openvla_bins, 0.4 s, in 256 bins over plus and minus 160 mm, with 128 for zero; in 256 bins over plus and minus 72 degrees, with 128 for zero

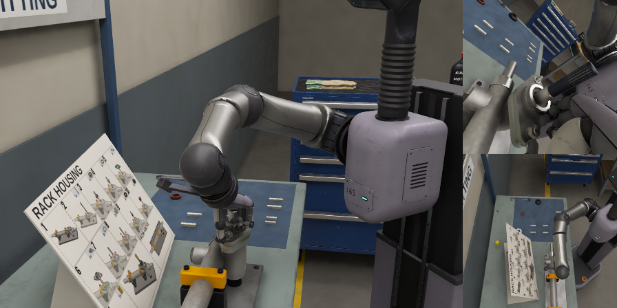R 1 155 902, 1 95 32, 57 -27 78, 12, tips 14 21 90, 14 57 91, 6 36 62, -9 34 55. Base. Camera 572, -1 -95 -31

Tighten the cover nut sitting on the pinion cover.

127 128 128 128 177 145 21 128 131 127 129 124 127 128 128 126 128 128 126 128 128 128
